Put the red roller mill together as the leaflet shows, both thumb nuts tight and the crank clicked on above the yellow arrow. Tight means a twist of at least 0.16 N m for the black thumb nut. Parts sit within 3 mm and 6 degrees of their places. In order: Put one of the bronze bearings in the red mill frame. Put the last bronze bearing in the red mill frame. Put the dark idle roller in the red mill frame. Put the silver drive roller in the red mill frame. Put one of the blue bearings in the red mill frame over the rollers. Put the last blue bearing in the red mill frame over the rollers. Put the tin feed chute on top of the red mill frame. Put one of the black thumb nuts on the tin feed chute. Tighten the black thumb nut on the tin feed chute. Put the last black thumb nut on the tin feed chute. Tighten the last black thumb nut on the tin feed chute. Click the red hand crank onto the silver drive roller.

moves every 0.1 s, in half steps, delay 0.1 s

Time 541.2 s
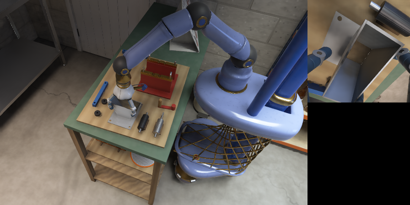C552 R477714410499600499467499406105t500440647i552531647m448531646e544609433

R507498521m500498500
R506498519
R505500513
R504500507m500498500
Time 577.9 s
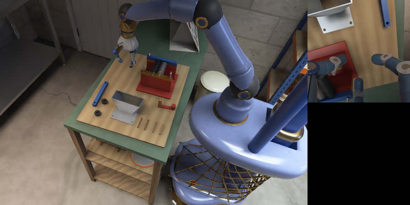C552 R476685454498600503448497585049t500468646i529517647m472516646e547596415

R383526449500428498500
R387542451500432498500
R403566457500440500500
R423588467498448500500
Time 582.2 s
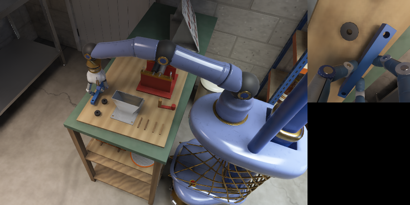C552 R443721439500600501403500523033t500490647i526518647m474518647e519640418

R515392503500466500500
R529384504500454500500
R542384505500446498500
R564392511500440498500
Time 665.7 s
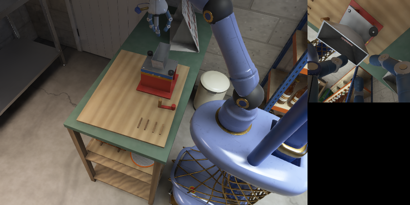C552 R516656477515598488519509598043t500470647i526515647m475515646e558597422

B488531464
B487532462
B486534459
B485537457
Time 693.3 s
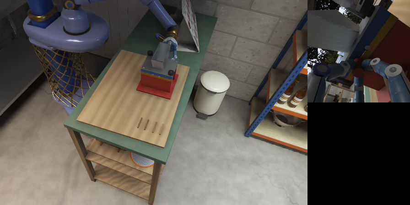C552 R529703483482505402502600505015t500485645i512508646m485509646e480646551

hold
R499500496
R500500500
R503500503
R503500505
Rt499518490i474487482m529484478
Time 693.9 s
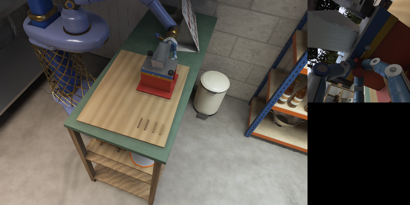C552 R529703483482505402502600505015t500485645i512508646m485509646e480646551

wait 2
R501500504
R501500506
Rt499518490m528484479
hold
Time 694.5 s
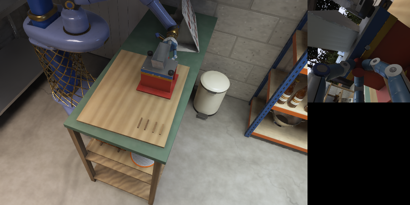C552 R529703484482505402502600505015t500485645i512508646m485509646e480646552

hold
Rt499509496i486493493m516491492
R500500500t500501500i499500500m501500500
Rt500499500i501500500m499500500
R500500502t500499499i501501499m499501499
R501500504t500498499i501501499m499501499
R501498506t500498499i502501499m498501499
R504498511500496500500t500491500i509505500m492504500
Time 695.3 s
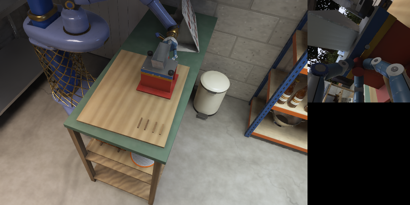C552 R529703485482505402502600505020t500482646i515509646m483510646e480646552

R506496517500492500500t500491501
R503492526502488500500i507504501m495502501
R501486535504482499500
R496478540506478499500
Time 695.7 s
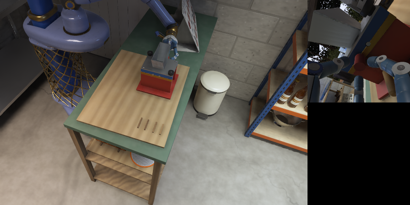C552 R530702488487505401502600505037t500473646i522513646m476514646e479643555

R488472539508476498500i501500500
R475466538512474497500e461408517
R463462539514474499500e451400510
R452462533515478501500e444404506
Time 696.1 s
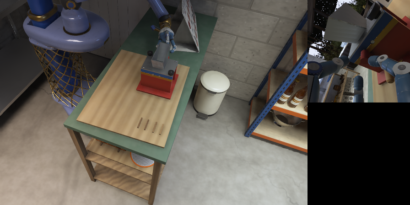C552 R528696497506511401502599511039t500473646i524514646m476514647e472627560

R449464529513482501500e441416502
R451470521510486500500
R460478515506492501500
R479488507502498502500
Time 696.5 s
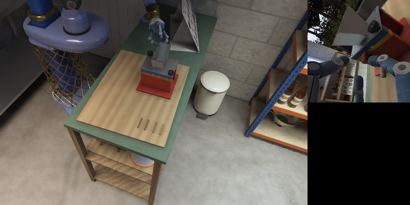C552 R518689504522520405499598521039t500473646i524514646m476514647e460608561

R494496501
hold
hold
R500498500500500500500
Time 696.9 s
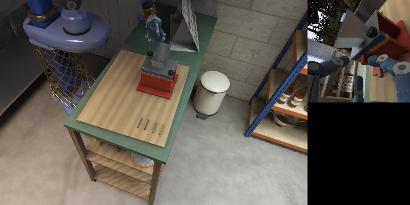C552 R515688505523522405498598522039t500473646i524514646m476514647e458605561

hold
R500500500
hold
hold
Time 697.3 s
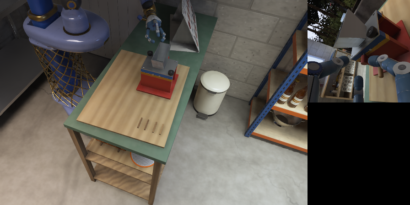C552 R515688505523522405498598522039t500473646i524514646m476514647e457605561

hold
hold
hold
hold
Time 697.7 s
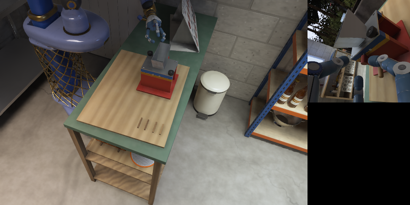C552 R515688505523522405498598522039t500473646i524514646m476514647e458605561

done
